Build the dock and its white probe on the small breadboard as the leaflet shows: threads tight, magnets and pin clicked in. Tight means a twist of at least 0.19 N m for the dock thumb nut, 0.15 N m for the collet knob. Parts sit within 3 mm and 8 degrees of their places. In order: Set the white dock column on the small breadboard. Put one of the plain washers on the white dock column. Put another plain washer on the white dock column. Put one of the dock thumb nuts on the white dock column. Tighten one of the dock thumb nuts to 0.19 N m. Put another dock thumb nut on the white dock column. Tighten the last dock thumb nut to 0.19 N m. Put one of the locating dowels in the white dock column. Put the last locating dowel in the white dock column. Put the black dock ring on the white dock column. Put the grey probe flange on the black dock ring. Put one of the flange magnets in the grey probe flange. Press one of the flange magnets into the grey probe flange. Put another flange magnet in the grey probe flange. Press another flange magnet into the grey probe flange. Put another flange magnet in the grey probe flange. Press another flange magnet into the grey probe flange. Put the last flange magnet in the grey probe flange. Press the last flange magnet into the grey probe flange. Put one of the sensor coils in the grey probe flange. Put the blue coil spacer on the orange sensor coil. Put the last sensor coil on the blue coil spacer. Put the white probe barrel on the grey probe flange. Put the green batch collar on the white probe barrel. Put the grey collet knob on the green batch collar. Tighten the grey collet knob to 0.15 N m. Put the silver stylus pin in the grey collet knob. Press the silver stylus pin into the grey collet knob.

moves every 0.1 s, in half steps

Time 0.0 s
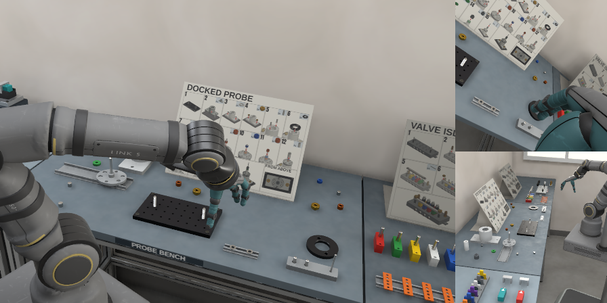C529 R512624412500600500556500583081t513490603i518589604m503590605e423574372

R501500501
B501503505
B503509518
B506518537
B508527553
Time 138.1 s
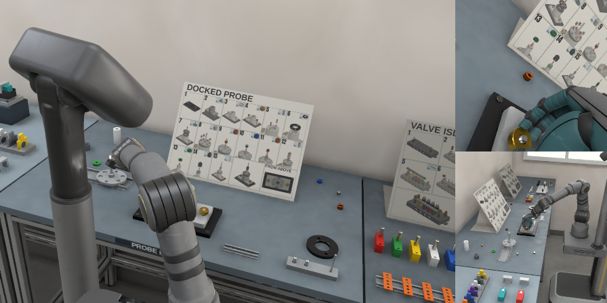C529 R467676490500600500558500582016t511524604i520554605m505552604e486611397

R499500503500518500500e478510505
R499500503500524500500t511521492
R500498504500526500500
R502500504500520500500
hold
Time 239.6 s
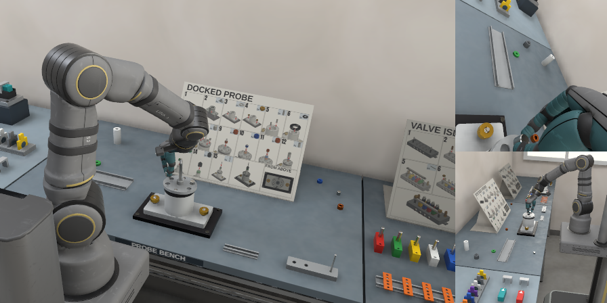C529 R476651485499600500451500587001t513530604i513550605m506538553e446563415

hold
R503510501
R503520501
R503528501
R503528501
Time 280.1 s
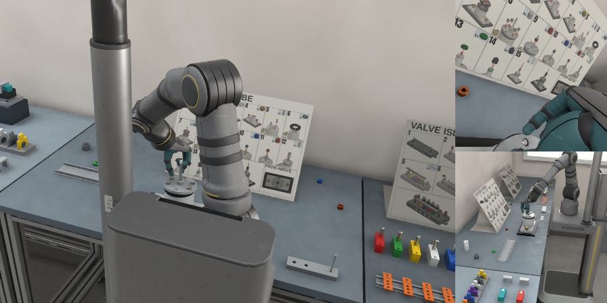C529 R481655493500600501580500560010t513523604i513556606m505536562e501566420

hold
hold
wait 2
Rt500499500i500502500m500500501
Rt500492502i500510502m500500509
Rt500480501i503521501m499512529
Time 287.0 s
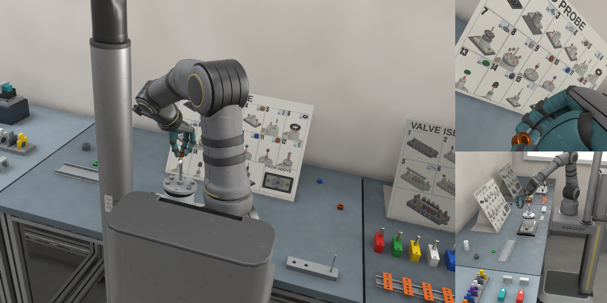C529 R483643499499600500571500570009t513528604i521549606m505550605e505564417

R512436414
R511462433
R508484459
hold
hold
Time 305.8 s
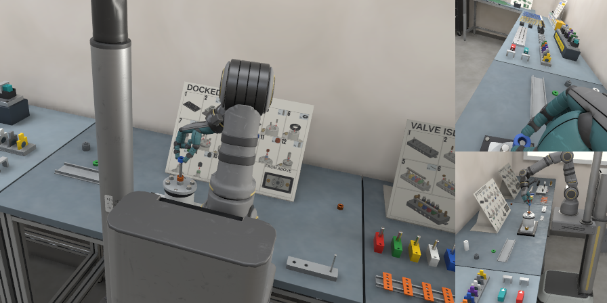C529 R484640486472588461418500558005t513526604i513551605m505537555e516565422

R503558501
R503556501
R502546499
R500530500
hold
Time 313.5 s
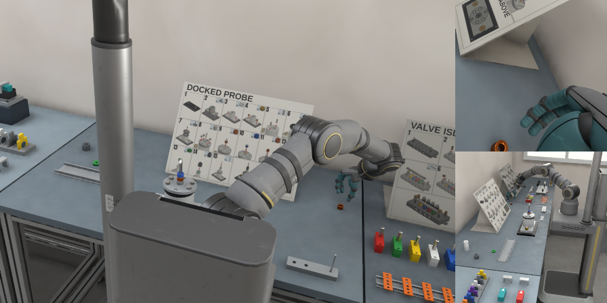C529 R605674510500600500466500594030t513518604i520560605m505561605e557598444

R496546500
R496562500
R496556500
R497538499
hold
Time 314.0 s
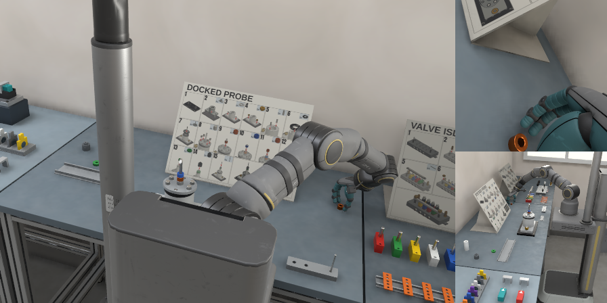C529 R604683510500600500466500594030t513518604i520560605m505561605e558602445

R500508500
hold
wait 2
Rt500503500i500497500m500497500
Rt500505500i500495500m500495500
Rt500505500i500495500m500495500
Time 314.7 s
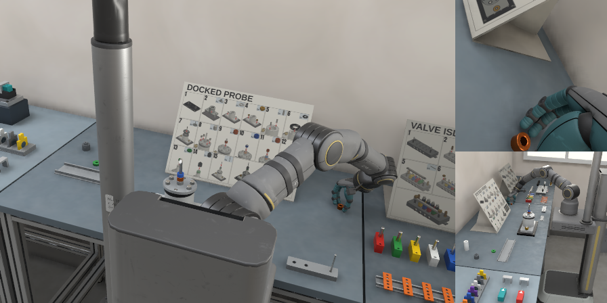C529 R604684510500600500466500594025t513520604i520558605m505559605e559603445

Rt500505500i500495500m500495500
Rt500504500i500495500m500495500
Rt500504500i500495500m500495500
Rt500504500i500495500m500494500
Rt500502500i500495500m500494500
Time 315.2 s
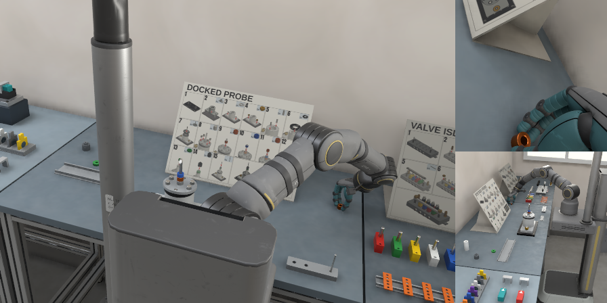C529 R604684510500600500466500594014t513525605i520551605m505552606e559603445

Rt500502499i500499499m500499499
Rt500507498i499498499m500498498
Rt501512496i499497498m500497497
Rt501512497m500495498
Rt501511497i499495499
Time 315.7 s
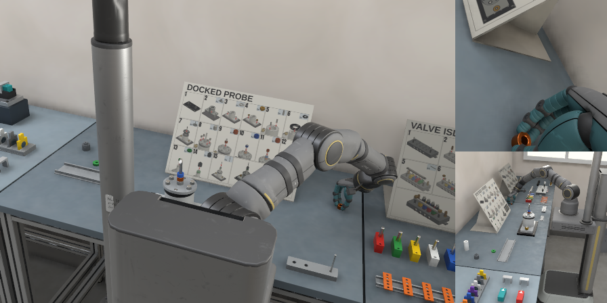C529 R604684510500600500466500594011t513527604i520550605m506551605e559603445

Rm499494498
hold
Ri499495498
hold
hold
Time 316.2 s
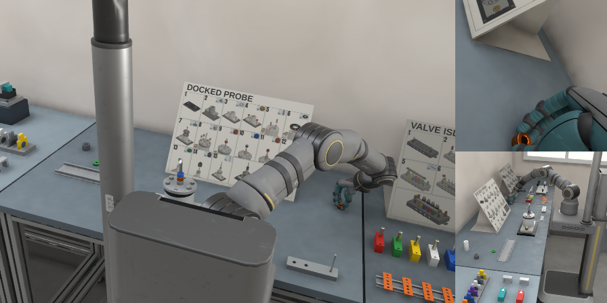C529 R604684510500600500466500594010t513527604i520550605m505551605e559603445

R500474500
R492450498500498500500
R461428491500490500500
R421424484498480501500
R385426476498468501500e434404479
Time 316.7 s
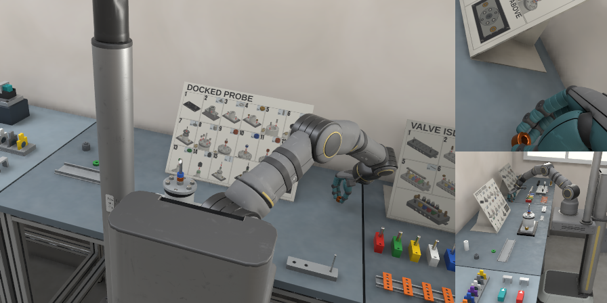C529 R600675509500600500463500593010t513527604i520550605m505551605e555596444

R362430472498462501500e424404473
R350436470498458501500
R346438468498458501500
R343440467498456501500
R343440467498456501500
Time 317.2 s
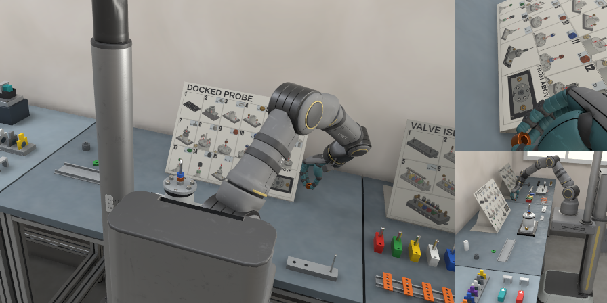C529 R573663504501600500440500580010t513527604i520550605m505550605e541578437

R343440467499456503500
R343442467499456503500
R343442467499456503500
R343442467498458501500
R343440467498458501500
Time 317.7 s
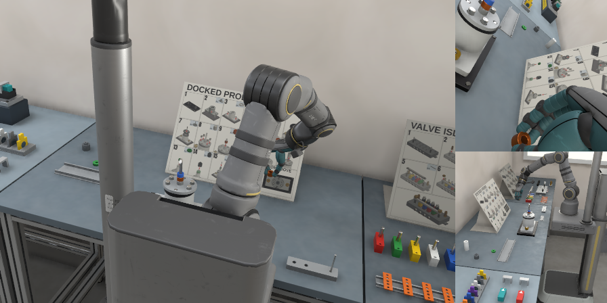C529 R542651498500600500420500560010t513527604i520550605m505550605e527568427

R343440467498458501500
R346440468498456501500
R346440468498456501500
R346440468498456501500
R346442468498458501500
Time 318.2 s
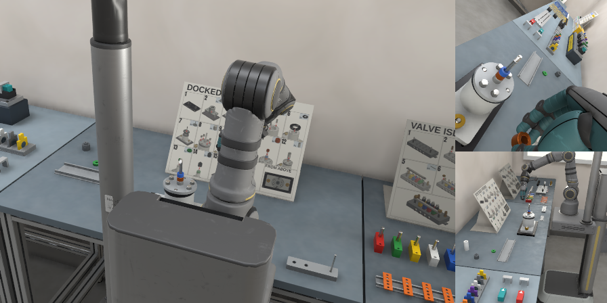C529 R512640492501600500406501535010t513527604i520550605m505550605e517564416

R350448467499460503500
R361458471499462503500
R389480476501468502500
R420502482501476502500
R454512491
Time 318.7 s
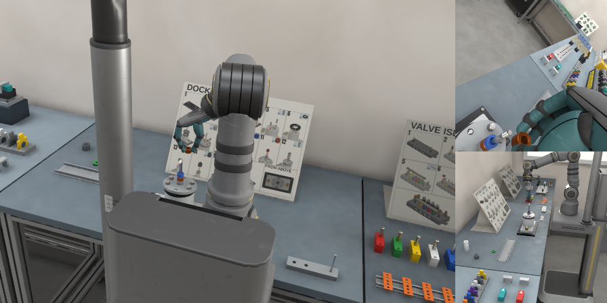C529 R487633487501600500401501512010t513527604i520550605m505550605e513563412

hold
R493504499
hold
hold
hold
R504508500497500499500
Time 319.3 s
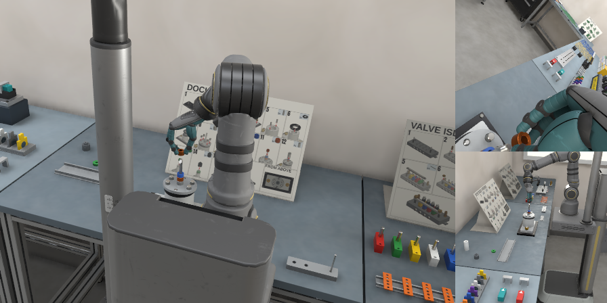C529 R484634486500600500400500509010t513527604i520550605m505550605e512563412

R504516498496500497500
R504518498
R502512499496500497500
hold
hold
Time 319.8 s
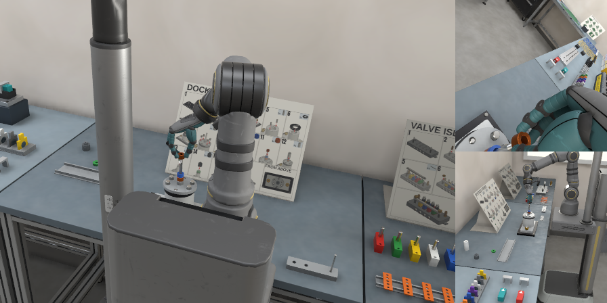C529 R484637486501600498400502509010t513527604i520550605m505550605e513563414

hold
R503504501
R503510501
R503520501
R501528502
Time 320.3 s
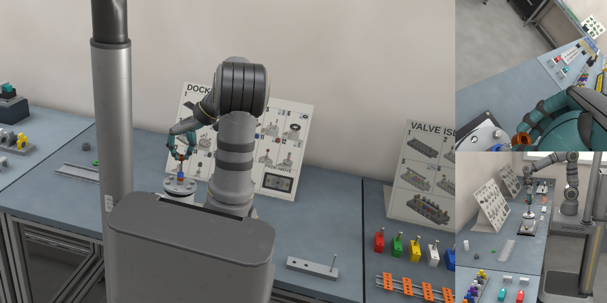C529 R484639486501600498400502509010t513527604i520550605m505550605e513564414

R500540500
R500548500
R502550499
R503542501
R502528499
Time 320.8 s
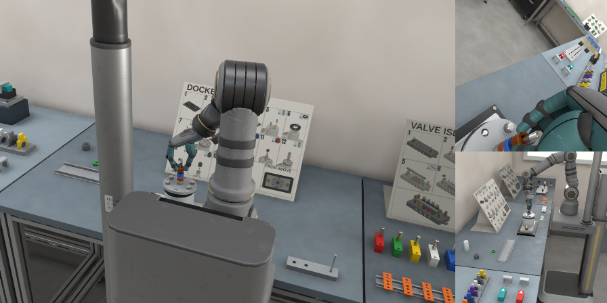C529 R484647486501600498400502509010t513527604i520550605m505550605e514564418

hold
hold
hold
hold
Rt500505499i499497499m500498499
Rt501500500i500500501m500499500
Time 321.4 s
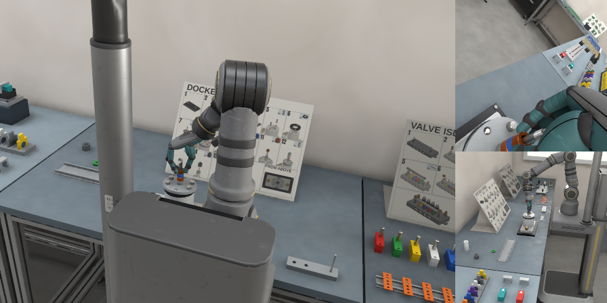C529 R484648486501600498400502509010t513527604i520550605m505550605e514564418

Rt500499500i500501500m500501500
Rt500499500i500502500m500502500
Rt500498500i500502500m500503500
Rt500498500i500503500m500503500
Rt500493500i500507500m500508500
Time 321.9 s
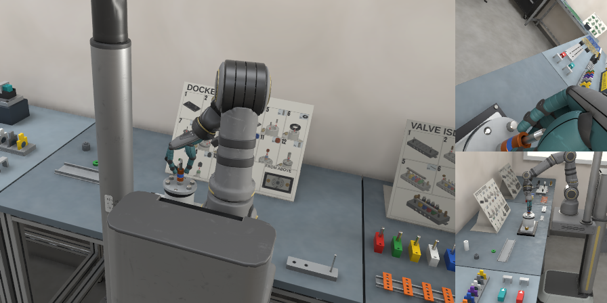C529 R484648485502600498400502509016t513524605i520553606m505553605e514564418

Rt500495500
Ri500505500
hold
hold
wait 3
R503480501
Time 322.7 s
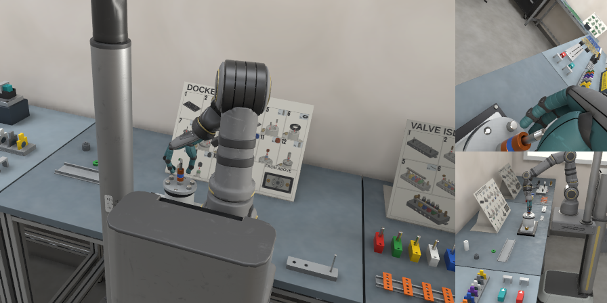C529 R484648485502600498400502509028t512519605i520559606m505560605e514564418

R503460501
R501434502
R501418502
R501418502
R503430501
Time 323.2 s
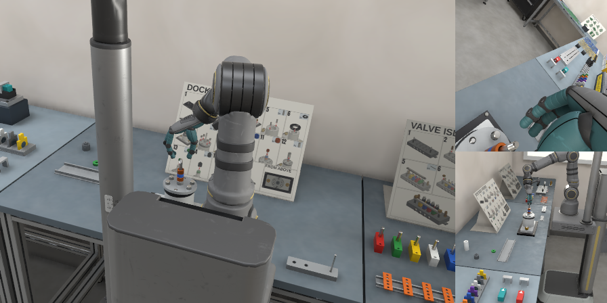C529 R484636486502600498400502509028t512519605i520559606m505560605e513563414

R503454501
R503476501
hold
hold
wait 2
B500506500
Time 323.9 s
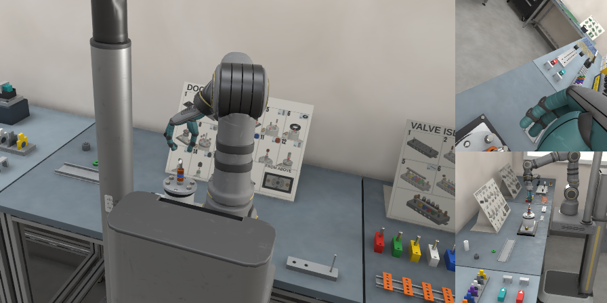C529 R484631486502600498400502509028t512519605i520559606m505560605e512563412

B500516500
B500529501
B500541501
B500552501
B499560501
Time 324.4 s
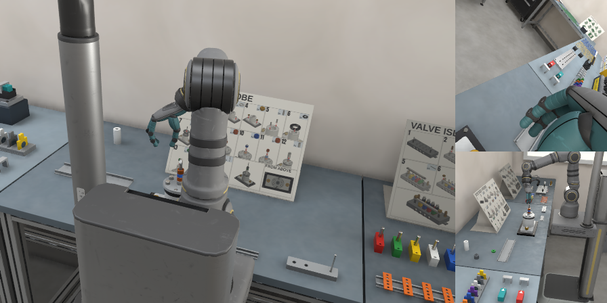C529 R472631489501600498400501509028t512519605i520559606m505560605e498563416

B499566502
B499571502
B500573502
B500571501
B500568501
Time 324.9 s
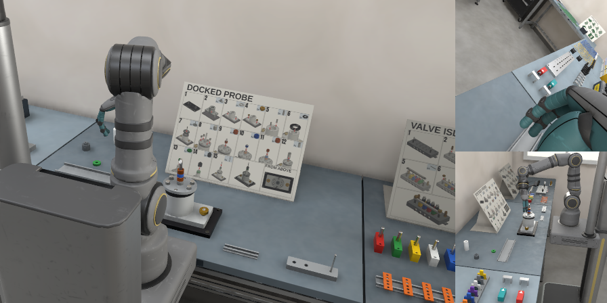C529 R435632499502600498400502509028t512519605i520559606m505560605e464563425

R504498500 B500562501
B500555502
B500545501
B499534501
B500521500
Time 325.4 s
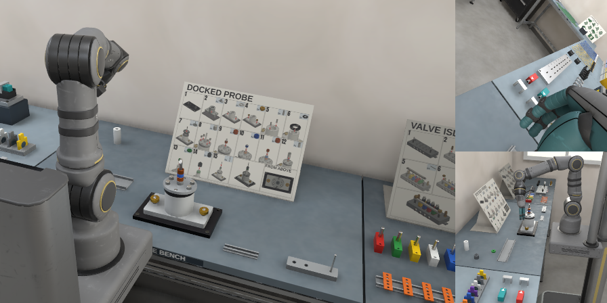C529 R411631505502600498400502508028t512519605i520559606m505560605e439563432

hold
hold
hold
hold
hold
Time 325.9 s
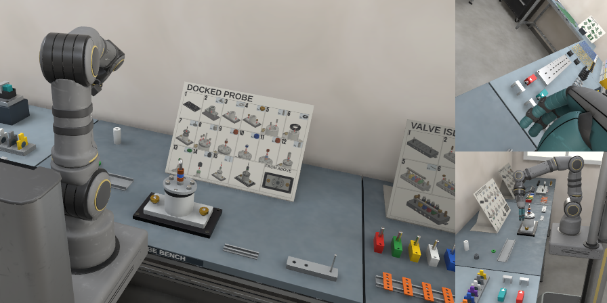C529 R408631506502600498400502508028t512519605i520559606m505560605e437563432

hold
hold
R505508522500508500500t500497500i500503500m501502500
R507518548500518500500t500494500i500506500m501506500
R514530586500532500500
R519540612501544502500
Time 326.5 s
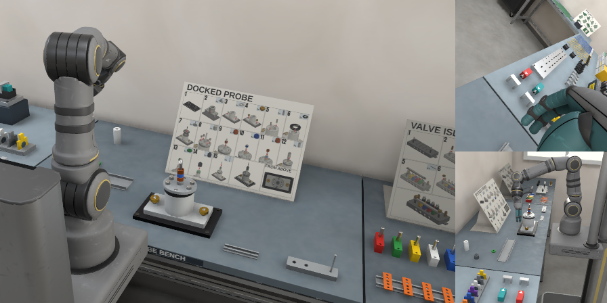C529 R409633511501600497401502515037t512515605i520564606m506565605e438564437

R523548633503552501500
R523554646503558501500
R524556652504560500500
R523556655504562500500
R523556655504562500500
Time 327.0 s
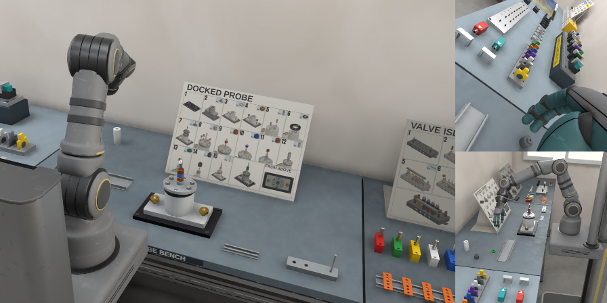C529 R413642535501600497411502546039t512514605i520565606m506566605e442570455

R523556655504562500500
R523556655504562500500
R525558654504562500500
R523558646504558500500
R520558636504554500500
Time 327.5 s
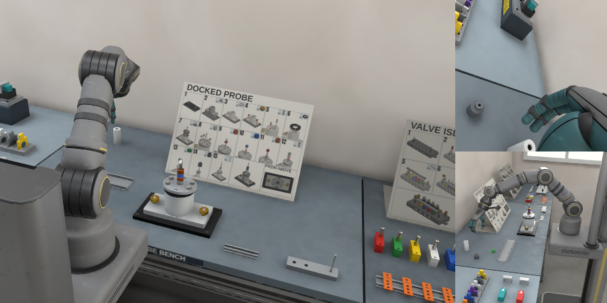C529 R418655568500600498440502580040t512514605i520565606m506566605e440584474

R514556608504542500500
R511552576504530500500
R506536542504518500500
R504520520
hold
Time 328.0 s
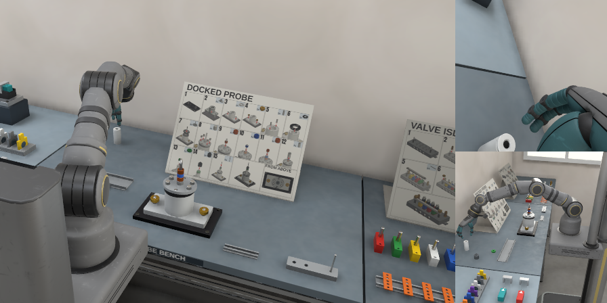C529 R420664583500600500458500591040t512514605i520565606m506566605e436598484

hold
R502500499500500500500
hold
R502498499
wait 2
R499514503
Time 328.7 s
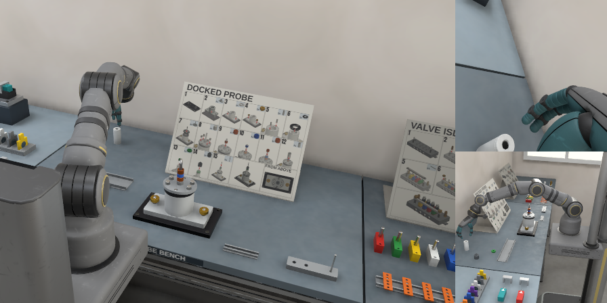C529 R420664583500600500458500591040t512514605i520565606m506566605e436598484

R497530504
R496546505
R497550504
R499546503
R500536500
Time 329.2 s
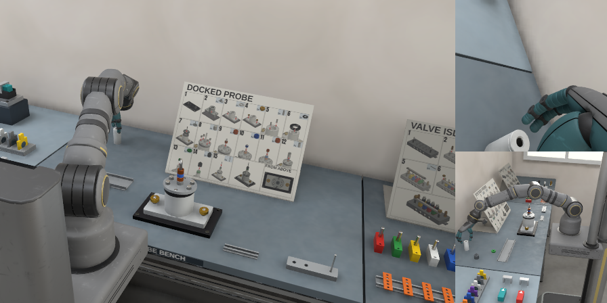C529 R419672584500600500458500591040t512514605i520565606m506566605e436602486

R502522499
R502510499
hold
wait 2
Rt500504500i500496500m500497500
Rt500506500i500494500m500495500
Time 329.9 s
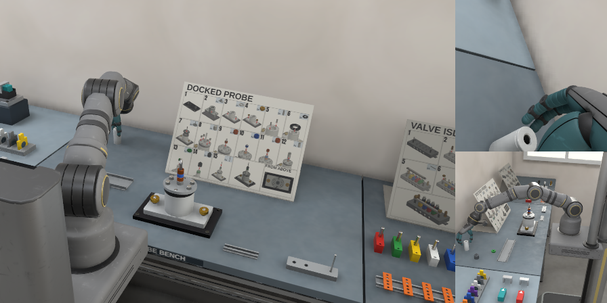C529 R419674584500600500458500591038t512514605i520565606m506566605e436603487

Rt500506500i500494500m500495500
Rt500505500i500494500m500495500
Rt500504500i500494500m500495500
Rt500504500i500494500m500495500
Rt500505500i500494500m500494500
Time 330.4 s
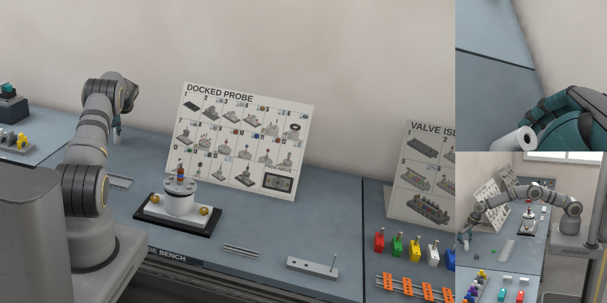C529 R419674584500600500458500591023t512521605i520555606m506557605e436603487

Rt501500500i500499500m500494500
Rt500501499i499497499m500499499
Rt501507498i499495498m499498498
Rt501513497i499493498m499497498
Rt501515496i499493498m500495498
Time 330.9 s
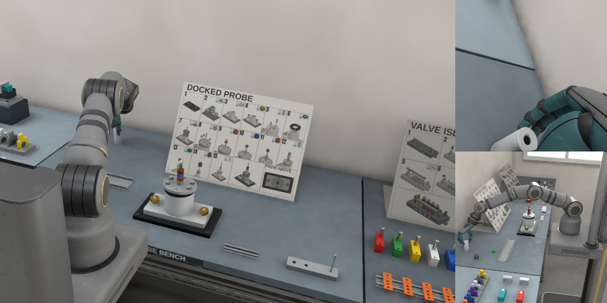C529 R419674584500600500458500591019t512522604i520553605m505554605e436603487

hold
hold
Ri499492498
hold
Rt502510498i499493498m499496499
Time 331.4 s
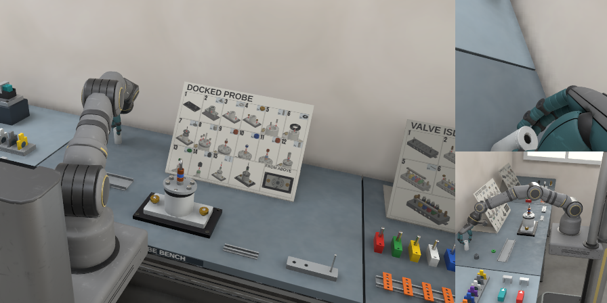C529 R419674584500600500458500591018t512523604i521553606m506555605e436603487

hold
hold
R503474496i498494498
R508446489
R529424460
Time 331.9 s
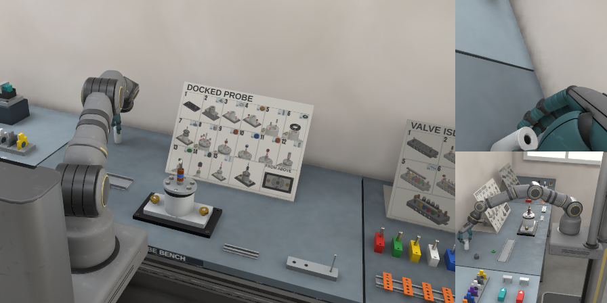C529 R420672583500600500458500591019t512523604i520553606m505554605e436602486

R552416427
R575420393
R587426373t502513497i499492498e540376395
R593430363t502514496m500495498
R595434359i499491497
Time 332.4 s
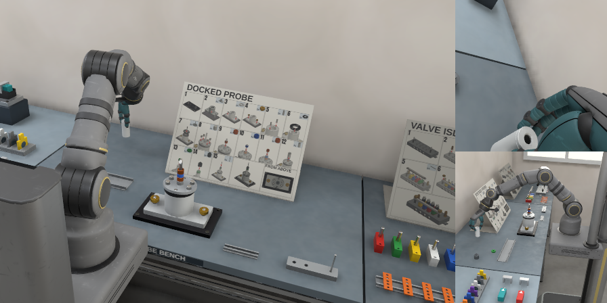C529 R432657565500600501458499591018t512523604i521554606m505554605e443580470

R597434358i498491497
R597436358
R596434361
R596436361
R596436361
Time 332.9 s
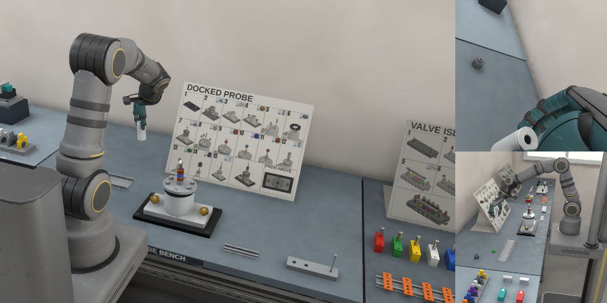C529 R450644538500600501458499591018t512523604i520553606m505554605e445566446

R596436361
R596434361
R596434361
R596434361
R596436361
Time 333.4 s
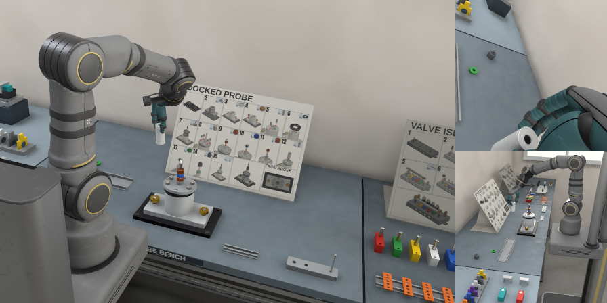C529 R468632511500600501458499591018t512523604i520553606m505554605e439563427

R594440365
R591448373
R574474395
R556498423
R533510455
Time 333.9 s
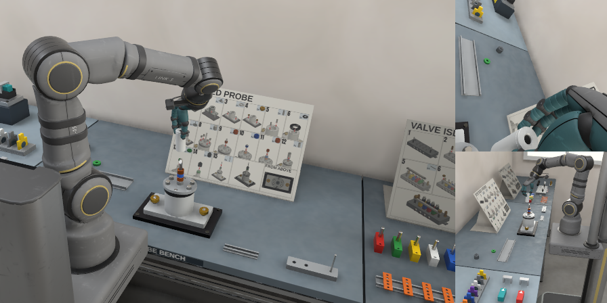C529 R484624488500600501458499591018t512523604i520553606m505554605e436563419

hold
R507504492
hold
hold
hold
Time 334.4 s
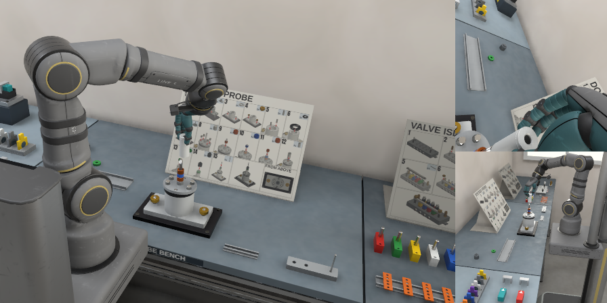C529 R486625485500600500458500591018t512523604i520553606m505554605e436563420

R496510505499500503500
R492518506498500505500
R490524507
R494526506497500504500
R497532504
